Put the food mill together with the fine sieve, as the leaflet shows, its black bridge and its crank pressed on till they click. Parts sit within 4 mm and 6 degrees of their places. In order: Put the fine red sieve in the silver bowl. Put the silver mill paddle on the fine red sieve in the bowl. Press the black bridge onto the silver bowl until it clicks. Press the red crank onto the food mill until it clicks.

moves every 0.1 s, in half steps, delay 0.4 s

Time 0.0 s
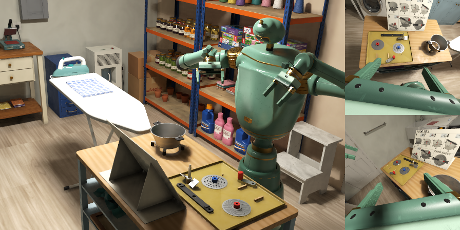C524 R554660720500546411400507504110e523666827 L614654653438576481470499595110e712641647

hold
B502499498
B506498494
B512496488
B518494482
B523492477
R497500500 L497500500 B526490473
B529489470
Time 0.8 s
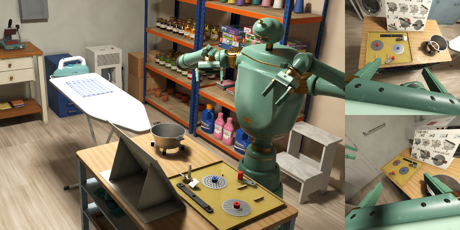C524 R551660721498546411400507506110e521665828 L610654653437576482472499596110e708641645

B530489470
B529489471
B527490472
B523492476
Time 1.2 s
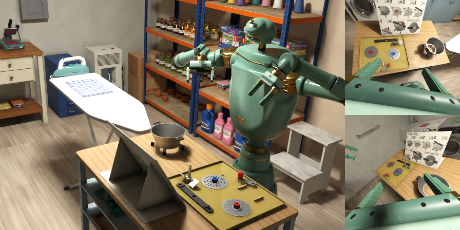C524 R535660726491546412401507514110e515665834 L587654653436576488480499598110e687641638

B519493481
B514495487
B508497493
hold
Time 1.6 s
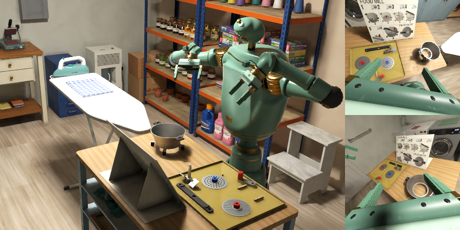C524 R521660732484546413403508522110e509665841 L567654655436576492488499599110e665641632

hold
hold
hold
R497496501
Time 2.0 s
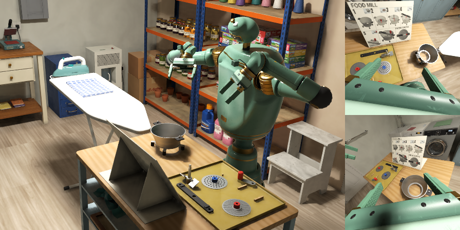C524 R517660734482546413403508524110e507665844 L562654656435576494490499599110e658641631

R494480506500502500500
R490460512500504500500
R481436519500508500500
R476418523500510500500
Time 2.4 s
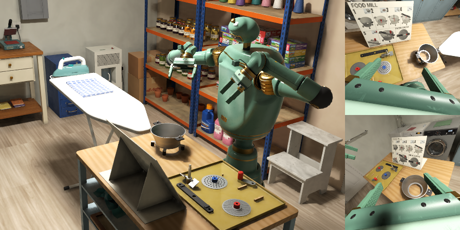C524 R517659734482546413403508524110e507665844 L562654656435576494490499599110e658641631

R477418521500510500500
R481428519500508500500
R484444514500506500500
R489460510500504500500
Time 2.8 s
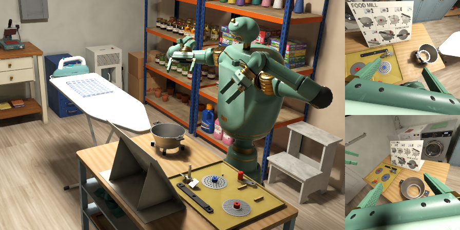C524 R513646737477546414405508529110e506658844 L563654656435576494490499599110e658641631

R494480506
R499492502499502502500
hold
R502500501
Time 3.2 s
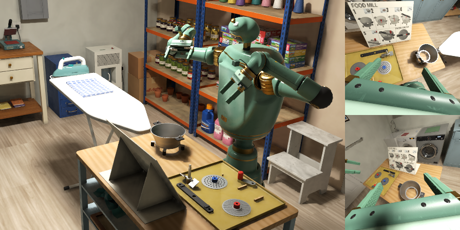C524 R510636740474546415406508533110e506651844 L563654656435576494490499599110e658641631

hold
hold
hold
L505508477501494498460
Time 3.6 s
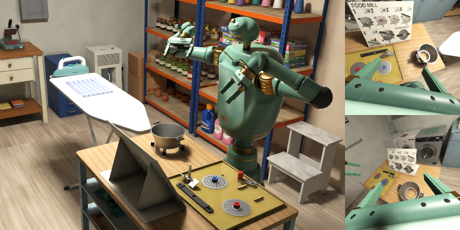C524 R510635740473546415406507534110e506650844 L563654656435576494490499599110e658641631

L510520452502488497460
L516540430503484495460
L521556419503480492470
L523568412504476490500
L520572413503476492500
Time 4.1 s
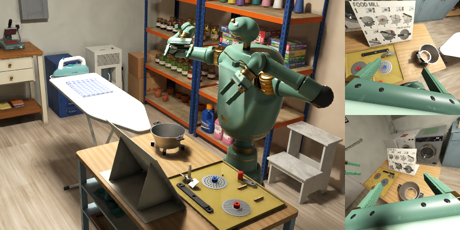C524 R510635740473546415406507534110e506650844 L563656651437577492486499599078e662640633

L519574415503476492500
L520576416503476492500
L521576419503476492500e497504498
L522580421504474490500e491508492
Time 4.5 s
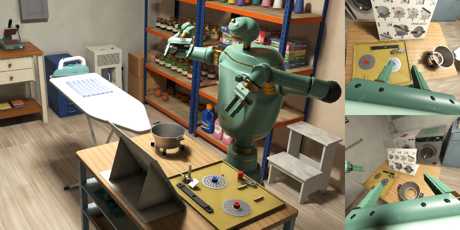C524 R510635740473546415406507534110e506650844 L568672631444581484469497595048e670637639

L518580426504476490500e483510487
L519582429503476492500e481512485
L518584431503476492500
L517586433503476492500
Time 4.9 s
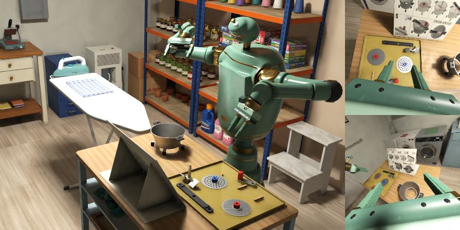C524 R510635740473546415406507534110e506650844 L572686616451584478454496589048e670637638

L516592434504476490500
L516594437503476492500
L515590446503476492500
L515580455503478492500
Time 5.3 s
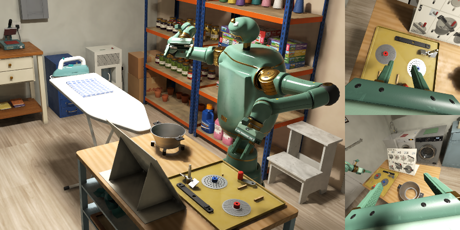C524 R510635740473546415406507534110e506650844 L576706600461588473438497579048e665640635

L509560468502484494500
L504542479501488498500
L502520489500494500500
hold
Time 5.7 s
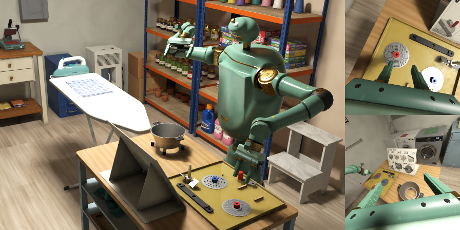C524 R510635740473546415406507534110e506650844 L579724589471591470427499568048e658645630

hold
hold
hold
hold
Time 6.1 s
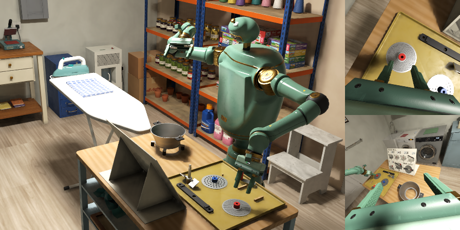C524 R510635740473546415406507534110e506650844 L579728587473591469424499565048e655648629

L494518491
L487538480
L482554477
L482554477
L485546483498500499500
L490534489
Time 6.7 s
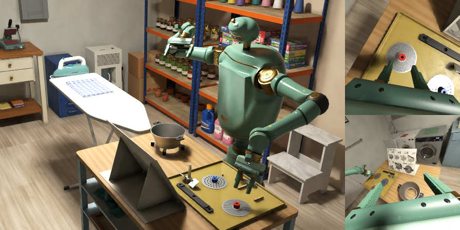C524 R510635740473546415406507534110e506650844 L578732585473591469424499565048e652650628

L496518495
L499506497
hold
hold
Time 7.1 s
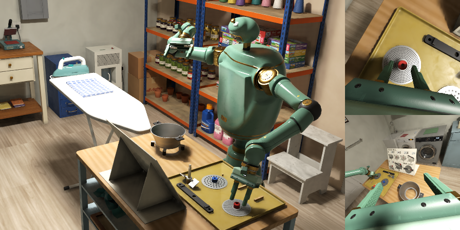C524 R510635740473546415406507534110e506650844 L575741581473591469424500565048e646656626

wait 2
L500498500500500500460
L500498500500500500460
L500498500500500500470
hold
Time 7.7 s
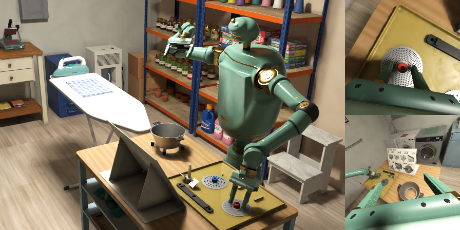C524 R510635740473546415406507534110e506650844 L575742581473591469424500565048e645657626

L501496503
L499480502
L497462501
L500446500
L502440501
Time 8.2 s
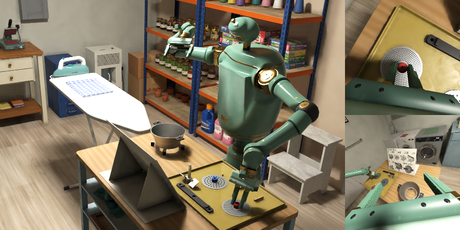C524 R510635740473546415406507534110e506650844 L575742581474591469424500565027e645657626

L502446501
L500458500
L500478500
hold
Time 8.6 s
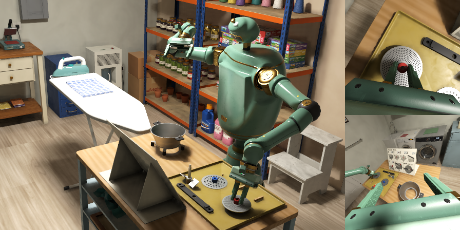C524 R510635740473546415406507534110e506650844 L575733581473591469424500565027e649653627

L500498500
hold
hold
hold
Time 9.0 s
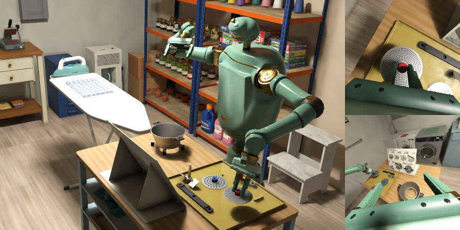C524 R510635740473546415406507534110e506650844 L575727581474591469424500565027e650651627

L490492522
L478486545500502500500
L463480569500504500500
L454476584500506500500
L446474592500506500500
L447476594502506501500
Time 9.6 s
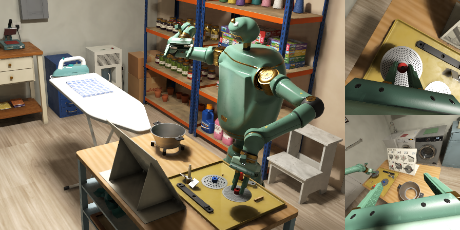C524 R510635740473546415406507534110e506650844 L572726585473591469425500566027e650651627

L444478595502506501500
L444478595500506500500
L446476596500506500500e447520490
L449478598500506500500e442518491
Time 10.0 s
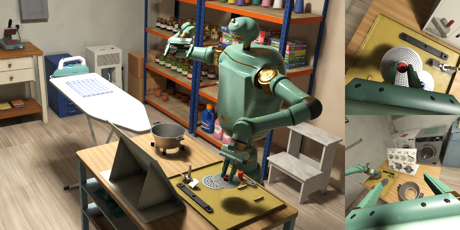C524 R510635740473546415406507534110e506650844 L562721604472591470427500569027e647653626

L447478599500506500500e431524494
L445482598501506498500e419526496
L445482598501506498500
L445482598500506500500
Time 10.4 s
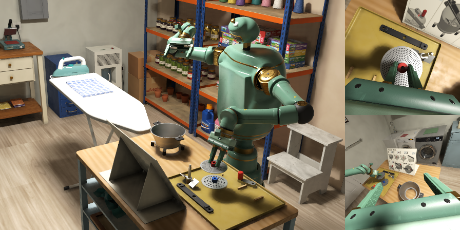C524 R510635740473546415406507534110e506650844 L549716626470591471431500572027e637657624

L444484599500506500500
L445486598502506501500
L448488597502506501500
L452490595500506500500
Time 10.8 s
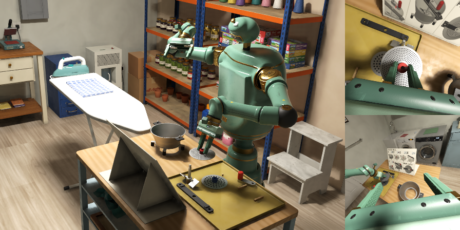C524 R510635740473546415406507534110e506650844 L538713644470591472433500574027e618662624

L450490596500506500500
L447490594500506500500
L445492598502506501500
L446494600502506501500
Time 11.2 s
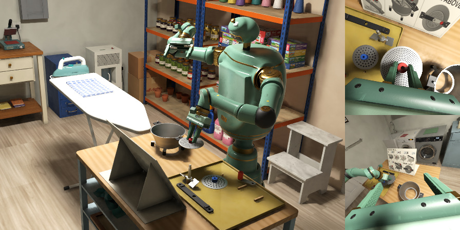C524 R510635740473546415406507534110e506650844 L527710664469591474436500577027e597665629

L448498597499506502500
L449502595499506502500
L453510589502506501500
L457516582502506501500
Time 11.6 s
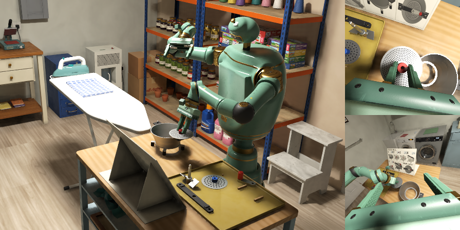C524 R510635740473546415406507534110e506650844 L514709686468591476440500580027e578665640

L469520561
L479520541
L491512518502502501500
L500504504
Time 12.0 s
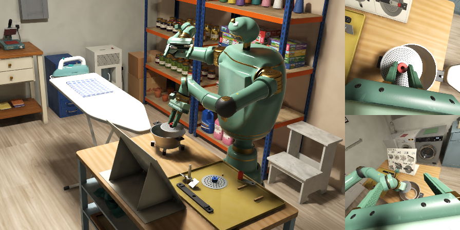C524 R510635740473546415406507534110e506650844 L505711702467591476443501582027e563665655

hold
hold
hold
hold
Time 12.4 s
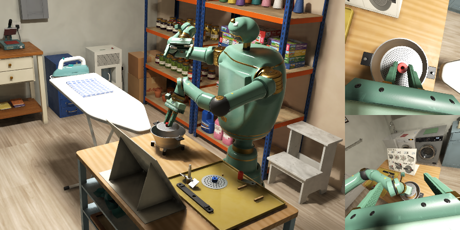C524 R510635740473546415406507534110e506650844 L502714708466591477444500583027e560667660

L500498500
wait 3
L500520500
L499544497
L500566496
L502572497
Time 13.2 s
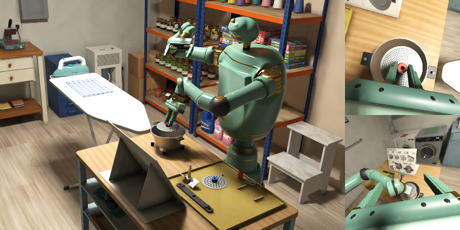C524 R510635740473546415406507534110e506650844 L502714708466591477444500583027e560667660

L503566499
L501556498
L501540498
L503528499
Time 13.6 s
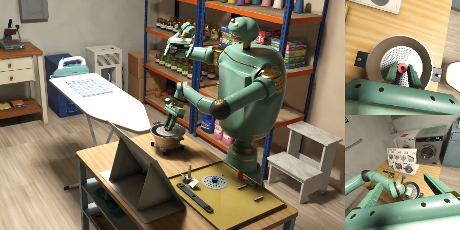C524 R510635740473546415406507534110e506650844 L502724707467591477443500583027e562675661

hold
L500508500498500499500
L498504499
hold
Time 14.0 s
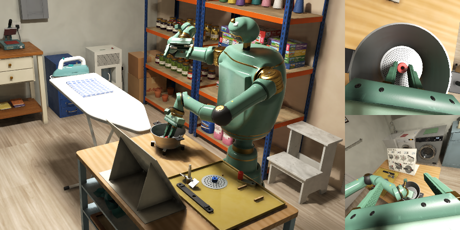C524 R510635740473546415406507534110e506650844 L502734707466591477444500583027e564680662

hold
L500500500500500500515
hold
hold
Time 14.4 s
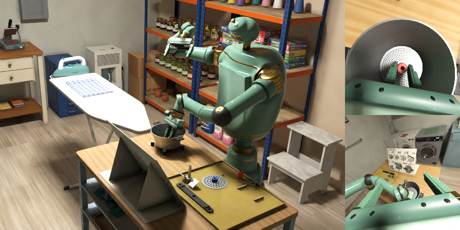C524 R510635740473546415406507534110e506650844 L502736707467591477444500583027e564680662

hold
L501484498
L502460497499500502500
L504430490498500503500
